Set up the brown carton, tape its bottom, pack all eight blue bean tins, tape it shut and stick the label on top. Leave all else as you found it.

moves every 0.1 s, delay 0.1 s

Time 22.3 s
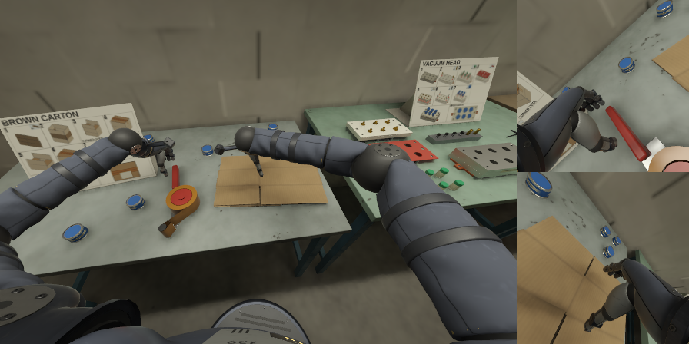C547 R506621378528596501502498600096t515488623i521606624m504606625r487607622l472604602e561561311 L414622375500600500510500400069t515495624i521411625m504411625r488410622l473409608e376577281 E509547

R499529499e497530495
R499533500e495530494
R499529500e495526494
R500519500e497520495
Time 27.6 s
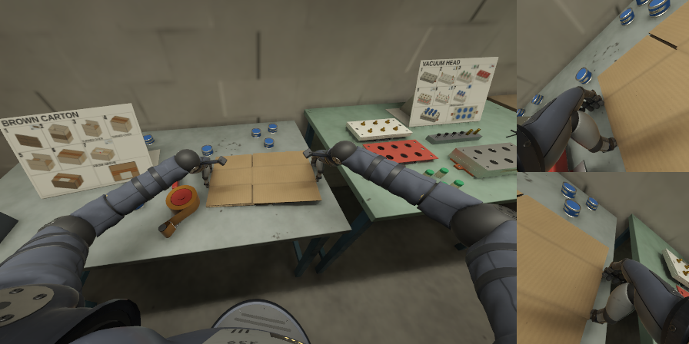C547 R563634380500600500505500600070t513505624i520589625m504590625r488590622l473588610e609578290 L450641376500600500510500401070t513495624i520411625m504410625r488410622l473409608e395597293 E509547

R484473499500499485500i502500500 Li502500500
R483474500500499487500t505499501 L503500500t504500501
R484474499500499490500 L507501500500500499500t505500500
R486474499500499495500t506499501i503500500e491484510 L514500500500500496500t506500500i503499501
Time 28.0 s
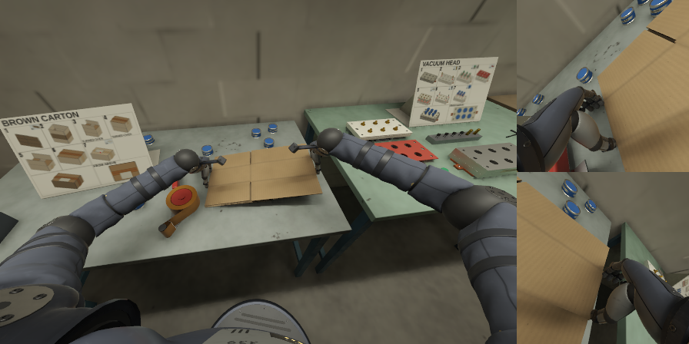C547 R560623380521598500505499600070t512505624i519589625m504590625r488590622l473588610e604572296 L449641376499600500510500401070t512496625i520411625m504410625r488410622l473409608e395597293 E509547

R487474499500498498500t507498500i504500500e495484507 L520500500500501493500t505499500i502501500m500501500e504503503
R486476500t509498500 L525500500500502487500t505494501i502506501m500503500r500507500l500502501e502503499
R483480499 L526499500501502481500i504507500l500506501e500505495
R479483499t511499500 L527498499501502478500t509496501i506506501l500506501e498506491
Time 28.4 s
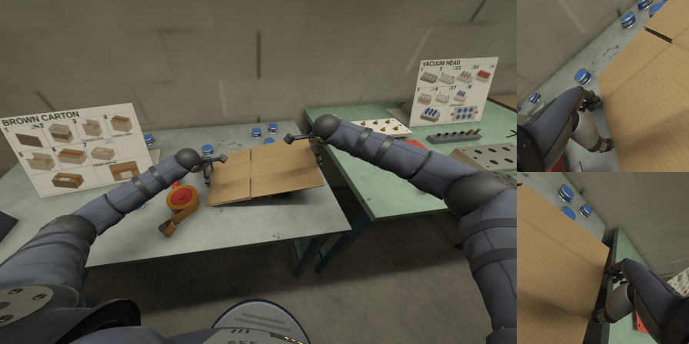C547 R559612380527596501505498600070t510504624i518589625m504590625r488590622l473588610e602565298 L452641377507600500512499401069t506494624i515410625m504411625r488411622l473409608e396597294 E509547

R476487498t513499500 L528497499501503478500t511498501m501501500
R482488499t510500500i505500501 L518497500501502479500
R482493498499499501500 L518497500502502479500t506498501i504505501
R481497499499499502500t511500500 L518497500502502479500t506500501
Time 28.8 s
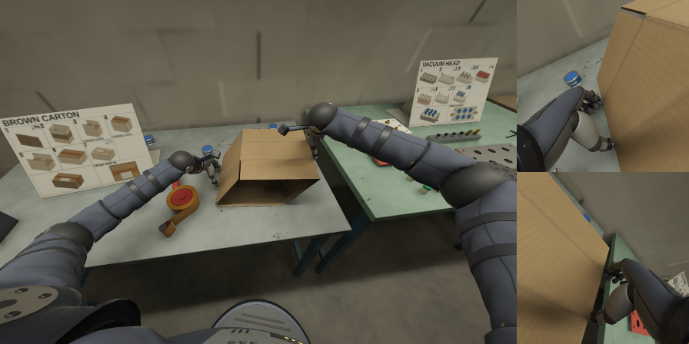C547 R553604380527596502504497600071t513504624i520589625m504590625r488590622l473588610e599562301 L461640377535594501511497401068t509494624i517410625m504413625r488417621l473415609e395600290 E509547

R481501499498499503500 L519497500502502478500i504504500m500499500
R483503500499499505500i503499500 L516498501502502479500t505500500
R484499500500500507500 L512498500501502480500t503495500i501505500m500501500
R485501499500500510500t502502501 L510497499501501480500t503492500i501506500
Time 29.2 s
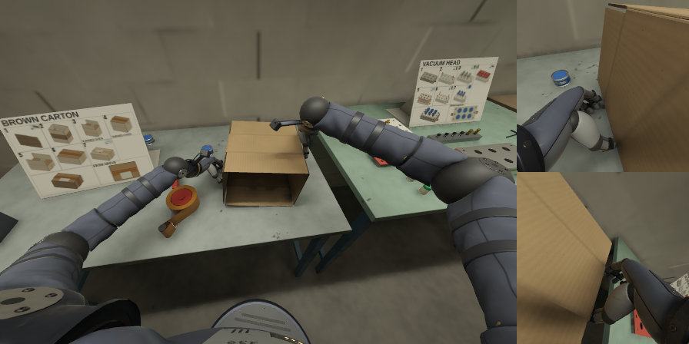C547 R545602379522598501503498600072t521503624i525589626m504590625r488590622l473588610e596561302 L467638377561579502508497400070t513496625i519411625m504412625r488417621l473415609e393602285 E509547

R487502499500500513500t500502501i498500500 L509496500501501481500t502494500i501505500m500501500
R491503500499500516500t498502501i497500500 L509493501502501483500t502497500i501505500
R496502500499501517500t497502500i497500500 L510488501502500485500t501498500i501504500m500499500
R501502500500501518500t498502500 L511481500501500489500t501499500
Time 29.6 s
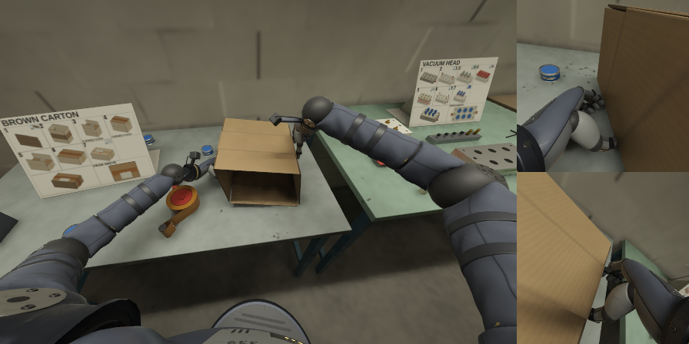C547 R539603379504600500503500600071t520504625i523589626m504590625r488590622l473588610e597565301 L472635377580560502505497400069t514495624i520410625m504413625r488417622l473415609e394604282 E509547

R505501499500500517500t498501500 L513475500500500493500
R506500499500500515500t499501500 L513470500500500496500t501499500m500499500
R505500500500500512500e512506491 L512467500501500497500t501499500i501502500
R504500500500500511500t499500500 L511466500501500497500t501500500e498493508
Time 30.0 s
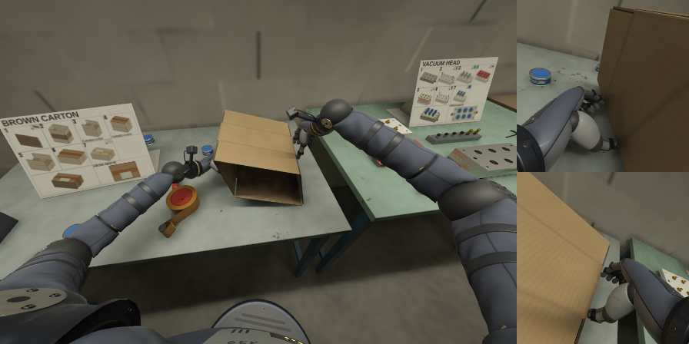C547 R539603379480598499504501600070t516505625i521589626m504590625r488590622l473588609e603570296 L478625377587550503505496400070t514497624i520411625m504412625r488417622l473415609e394605283 E509547

R503500500500500510500 L511467500500501497500
R502500500500500507500 L510473500500501498500
R502501500500500505500i500500499 L509481500
L505490500500500499500
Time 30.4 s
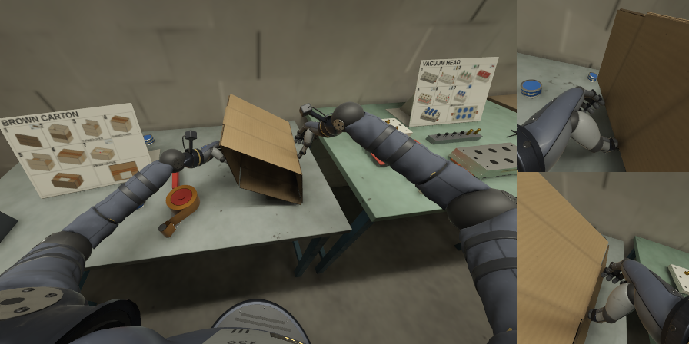C547 R540603379466594499504502600070t515505625i521589626m504590625r488590622l473588609e607573293 L482611377589546503505497400071t515497624i521412625m504412625r488417622l473415609e394602287 E509547

hold
Rt500499500
hold
hold
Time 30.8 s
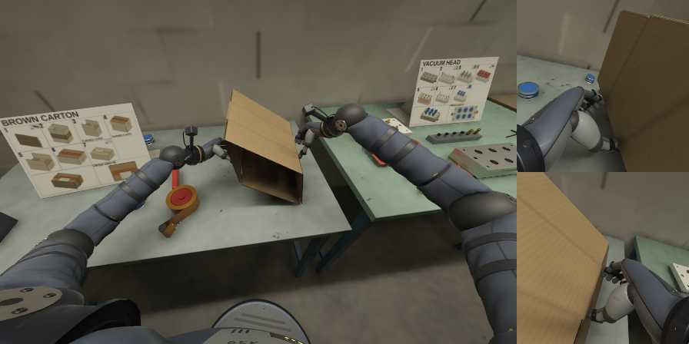C547 R540603379464593499504502600070t515505625i521589625m504590625r488590622l473588609e607573293 L483609377589546503505497400071t515497624i521412625m504412625r488417622l473415609e395602287 E509547

hold
Ri501500501
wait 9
Ri501501500
hold
hold
hold
Ri501500499
hold
hold
hold
hold
Ri500500501
R500500500500499502500 L499504500
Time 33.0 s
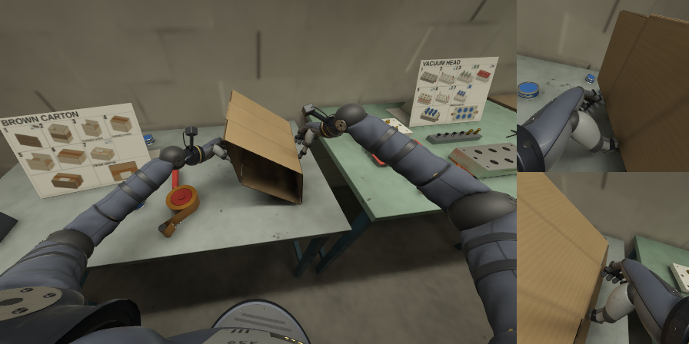C547 R540603379464593499504502600071t515504625i522590625m504590625r488590622l473588609e607573293 L483609377589546503505497400071t515497624i521412625m504412625r488417622l473415609e395602287 E509547

R499500500500499504500 L496510500
R499501500499500507500i500499500 L492519499500500501500
R498502499499500510500 L489527499500500502500
R498502499500500512500 L488531499500500502500
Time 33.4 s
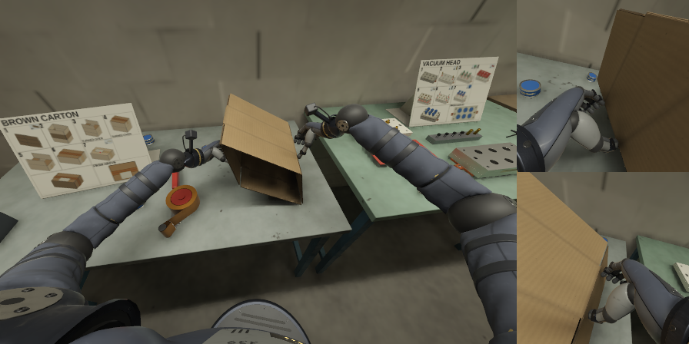C547 R540603379459591499503503600071t515504625i521590626m504590625r488590622l473588609e608574292 L481613377589546503505497400071t515497624i521412625m504412625r488417622l473415609e394603286 E509547

R500502500500499513500 L489531500500500502500
R502502500500499515500 L491530500500500503500
R504502500500499516500 L494527500500500503500
R507502500500500517500 L496522499500500503500
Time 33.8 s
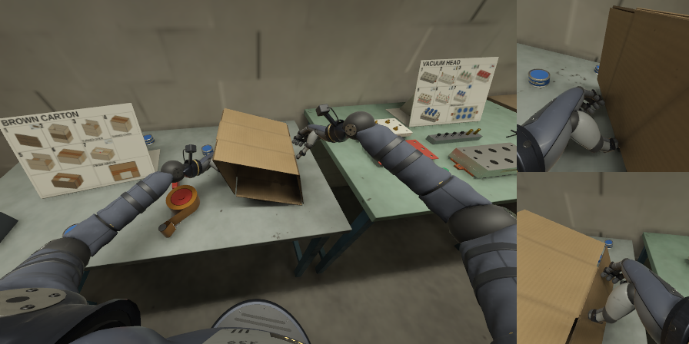C547 R539604379442581498501503600070t515504625i521589625m504590625r488590622l473589609e610580288 L477627377587549503505497400071t515497624i521412625m504412625r488417622l473415609e394605283 E509547

R510501500500500517500 L498515499500500503500
R513501500500500517500 L500509500500500503500
R516501500500499517500 L501505500500500503500
R519502500500499517500 L501502500500500503500
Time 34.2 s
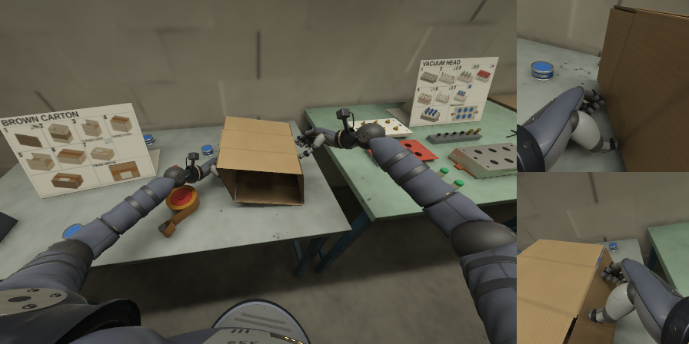C547 R542604379424565498500504600070t515504625i521589625m504590625r488590622l473589609e611587283 L476634377585553502505496400071t515497624i521412625m504412625r488417622l473415609e395606282 E509547

R522502501500500517500 L503500500500500503500
R518501500501500513500
R509501500501500507500 L502500500
hold
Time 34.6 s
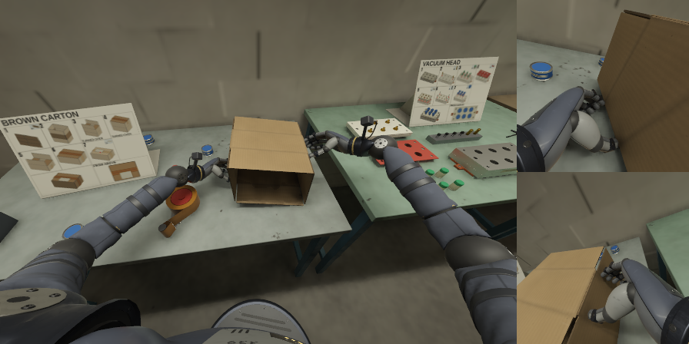C547 R550603379411545498499503600070t515504625i521589625m504590625r488590622l473589609e611593279 L476635377583556502505496400071t515497624i521412625m504412625r488417622l473415609e395606283 E509547

hold
hold
Ri500501500
hold
L497500499
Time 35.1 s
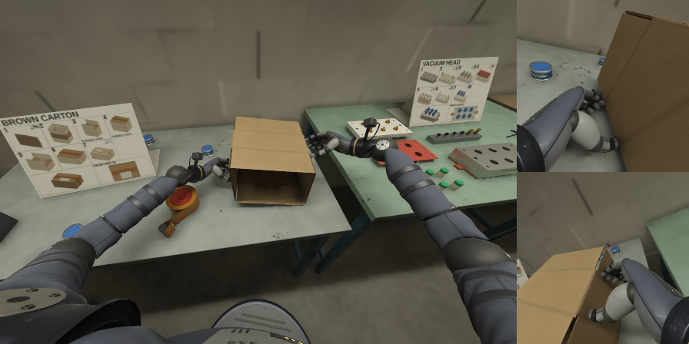C547 R550604379410544498499502600071t515504625i521589625m504590625r488590622l473589609e611594278 L477635377583556502505496400071t515497624i521412625m504412625r488417622l473415609e396606283 E509547

L493500499
L492500500
L492500500t500499500i500498500m500499500r500493500l500494499
L492501500l500496500
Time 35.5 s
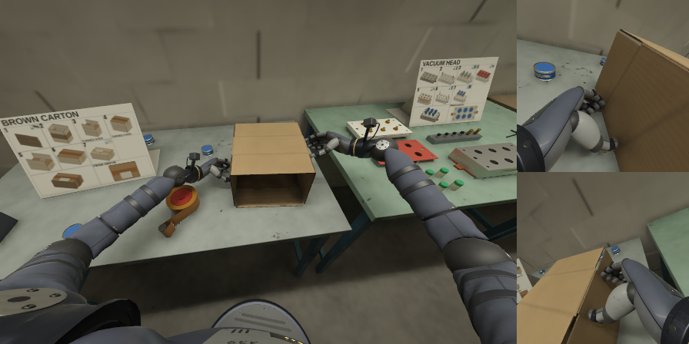C547 R550604379410544498499503600071t515504625i521590625m504590625r488590622l473589609e611594279 L474635377583556502505497400070t516497624i521413625m504412625r488417622l473415609e395605282 E509547

L492501500l500497500
Ll500499500
Ll500498499
Ri500499500
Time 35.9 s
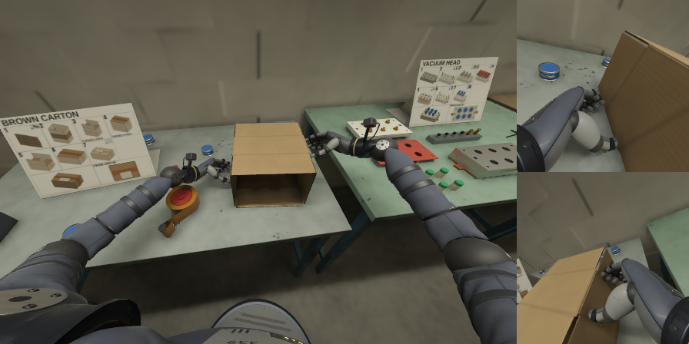C547 R550604379410544498499503600071t515504625i521590625m504590625r488590622l473589609e611594279 L472635377583556502505497400071t516496624i521411625m504411625r488410622l473410609e393604282 E509547

hold
R501499499 L499499499
R504500498499500500500e504497499 L496493496500500499500l499497499
R507502497498500502500e504498497 L494487494499499497500
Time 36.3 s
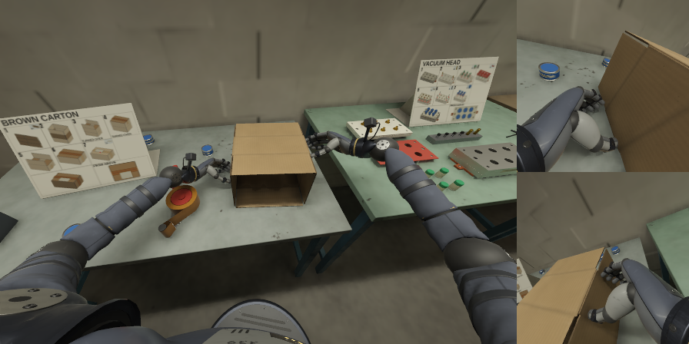C547 R551604379410544497499503600071t515504625i521589625m504590625r488590622l473589609e611594278 L471634376583555502505497400071t516496624i521411625m504411625r488410622l474411609e392604281 E509547

R506506498496501506500 L496485495496498492500
R503512499493501510500 L500487498494498487500
R501514500491501512500 L502488500493498484500
R500515500491502512500 L502488501492498484500
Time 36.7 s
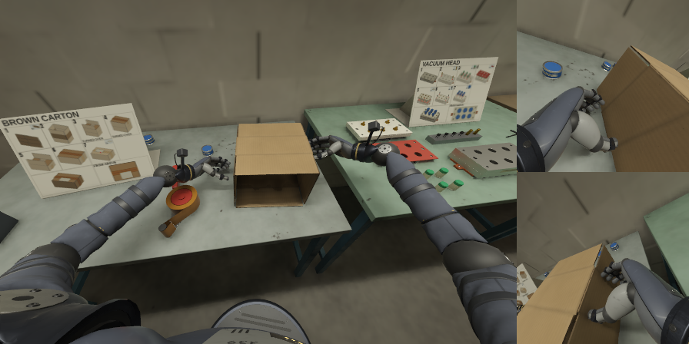C547 R553607378406534495499510599071t515504625i521589625m504590625r488590622l473589609e611595278 L471629375590544502507489401071t516496624i521411625m504411625r488410622l473411609e391603279 E509547

R500513500491502511500 L502487500492497484500
R500514499491501511500 L503486499493497484500
R500513500491502512500 L503488499493497484500
R500514500492502512500 L503489500493498484500
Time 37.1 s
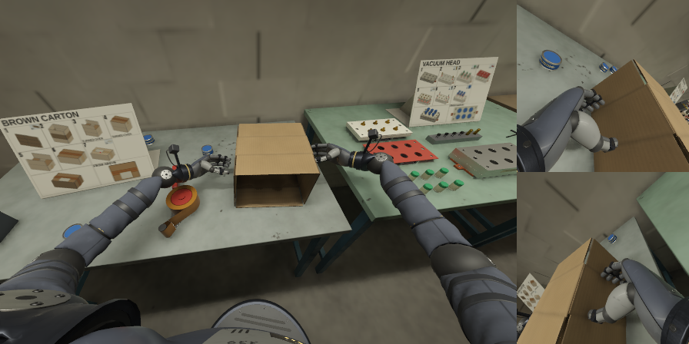C547 R553612378402516494498523597071t515504625i521589625m504590625r488590622l473589609e607600277 L472622375598521502507477403071t516496624i521410625m504411625r488410622l473411609e393606278 E509547

R498512500493501510500 L504489500494498486500
R497509500494501508500 L505491500495498489500
R495506499496501505500 L507494500496499492500
R493504499497501503500t500501500 L508496500498499495500
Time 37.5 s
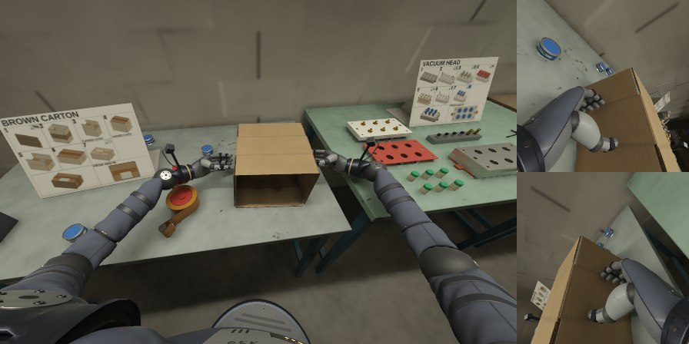C547 R552616378400502495496533594071t515504625i521589625m504590625r488590622l473589609e603603277 L474617375600503504504467406071t516496624i521410625m504411625r488410622l473411609e395610276 E509547

R492501500 L508498500
R491500500 L508499500e499498504
L506500500
hold
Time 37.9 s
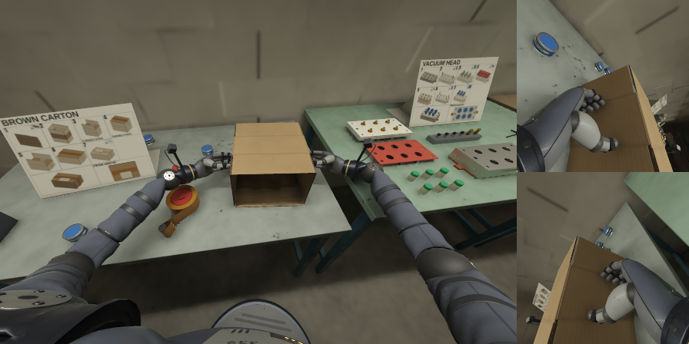C547 R550616378400500497497535594071t515504625i521589625m504589625r488590622l473589609e602604277 L476616376600500505505466406071t515497624i521410625m504411625r488410622l473411609e396610277 E509547

Ri500501500 Lt499499500
Rt500501499
R493498498499499500500 L505498499498501500500m501499501
R490490498492500500500 L502490500492502500500t499498501
R487480498485500499500t500501500 L498480501485502499500
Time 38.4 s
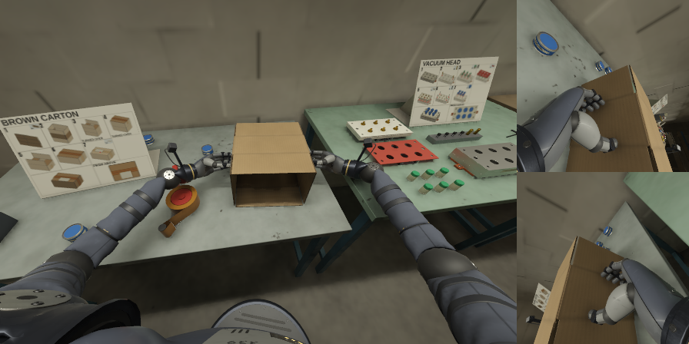C547 R550616378400500497497537593071t514504624i521590625m504590625r488590622l473589609e602604277 L476616376600500505504463407071t514497624i521410625m504411624r488410622l473410609e396609277 E509547

R485476498482500499500t501501501m500498501e516476507 L495476501482502499500m501499502
R484477498481500500500 L495477501481502499500t501498500
R484479497481500500500t502501501 L496479502481502499500
R484480497481500500500 L496481502481502500500m500500501
